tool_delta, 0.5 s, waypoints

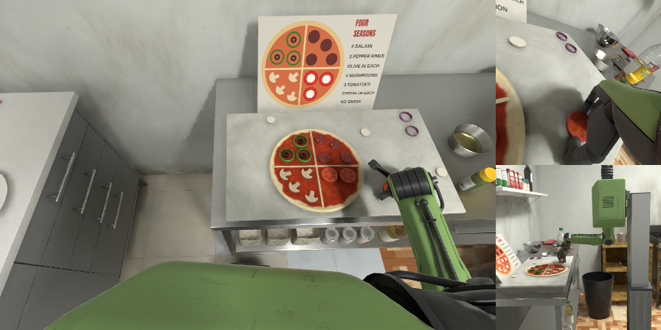R 422 669 272, 0 100 0, 84 0 55, 28, tips 16 17 107, 16 76 107, 6 43 72, -10 40 64. Camera 1623, 0 88 47, 100 0 0

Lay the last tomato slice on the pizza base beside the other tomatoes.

R502497484500500504485t500505499i501495499m500500495r500500495
